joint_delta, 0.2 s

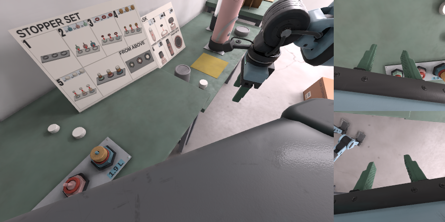R joints 134 77 -104 129 -84 90 0, 377 -349 119, 0 0 -100, 78 -63 0, 60. L joints 108 84 -74 124 94 -97 54, 378 407 130, 0 0 -100, 24 -97 0, 51. Torso joints 415. Base. Camera 175 -24 458, 51 -18 -84, -34 -94 0

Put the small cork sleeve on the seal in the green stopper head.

L486534509430487502415500 B500500500
